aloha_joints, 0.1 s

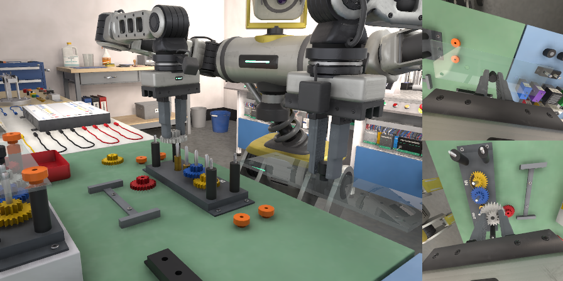R joints 105 17 -92 101 -75 90 -5, 382 -8 126, -1 0 -100, 100 -4 -1, 26. L joints 123 67 -114 106 104 -93 26, 408 331 136, 0 0 -100, 19 98 0, 17. Torso joints 304. Base. Camera 817 516 285, -70 -67 -26, -69 72 0
[2.154, 1.168, -1.992, 1.853, 1.817, -1.623, 0.458, 0.15, 1.828, 0.303, -1.602, 1.759, -1.313, 1.569, -0.080, 0.23, 0.304, 0.000, 0.000, 0.000]

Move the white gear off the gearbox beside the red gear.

[2.154, 1.169, -1.992, 1.854, 1.817, -1.624, 0.458, 0.00, 1.761, 0.257, -1.658, 1.621, -1.389, 1.523, -0.102, 0.00, 0.304, 0.000, 0.000, 0.000]
